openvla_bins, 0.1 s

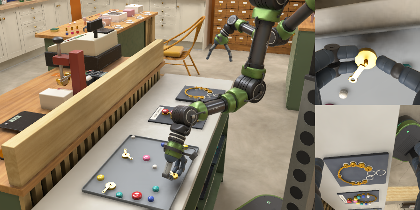R 391 -296 2173, -8 98 17, 95 13 -30, 126, tips 0 -75 146, 12 74 147, -12 74 147. L 60 266 1266, 0 91 41, -53 35 -77, 22, tips 0 20 129, 12 -20 131, -12 -20 130. Base. Camera 1608, 0 -91 -41

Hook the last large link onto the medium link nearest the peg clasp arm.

128 128 128 128 128 128 255 128 128 128 128 128 128 128 128 128 128 127 128 128 128 128 15 128 128 128 128 128 128 128 128 128 128 128 128
